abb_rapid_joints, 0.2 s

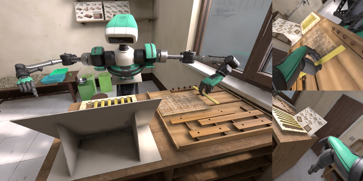R joints 114 115 -91 86 151 -70 -77, 413 -556 112, 38 30 -88, 69 54 48, 72, tips 15 -12 123, 15 105 124, 6 44 74, -10 40 66, -21 39 60. L joints 80 82 -51 72 121 -100 -89, 475 493 60, 0 0 -100, -10 100 0, 15, tips 15 -33 124, 24 -63 125, 6 -63 125, -9 -40 59, -21 -40 54. Torso joints 107. Base. Camera 1102 19 476, -87 5 -49, 9 100 -4
T_ROB_R: MoveAbsJ [113.6,115.3,-91.2,86.4,150.7,-70.4,-77.3], vmax, fine, tool0;
T_ROB_R: g_MoveTo 71.8;
T_ROB_R: Set_thumb [15.2,-12.3,123.0];
T_ROB_R: Set_index [15.0,105.5,123.6];
T_ROB_R: Set_middle [6.2,43.6,74.4];
T_ROB_R: Set_ring [-10.0,40.2,66.2];
T_ROB_R: Set_little [-21.2,39.1,59.6];
T_ROB_L: MoveAbsJ [80.0,81.8,-51.4,72.5,120.8,-100.0,-89.3], vmax, fine, tool0;
T_ROB_L: g_MoveTo 14.7;
T_ROB_L: Set_thumb [15.3,-33.1,123.8];
T_ROB_L: Set_index [23.9,-62.9,125.3];
T_ROB_L: Set_middle [6.0,-62.6,125.2];
T_ROB_L: Set_ring [-9.4,-40.1,59.2];
T_ROB_L: Set_little [-21.0,-39.9,53.5];
Set_torso [107.5];
Set_base [0.0,0.0,0.0];

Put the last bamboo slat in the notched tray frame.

T_ROB_R: g_MoveTo 71.6;
T_ROB_R: Set_thumb [14.9,-11.9,123.1];
T_ROB_R: Set_index [14.8,105.7,124.1];
T_ROB_R: Set_middle [6.2,43.6,74.3];
T_ROB_R: Set_ring [-10.1,40.3,66.0];
T_ROB_R: Set_little [-20.6,39.3,60.1];
T_ROB_L: MoveAbsJ [78.7,83.2,-50.4,81.8,123.7,-95.6,-82.2], vmax, fine, tool0;
T_ROB_L: g_MoveTo 0.2;
T_ROB_L: Set_thumb [16.3,-44.1,120.8];
T_ROB_L: Set_index [22.9,-55.9,123.3];
T_ROB_L: Set_middle [6.0,-56.7,123.3];
T_ROB_L: Set_ring [-10.4,-41.2,57.2];
T_ROB_L: Set_little [-20.7,-40.1,52.3];
Set_base [0.0,-0.2,0.0];
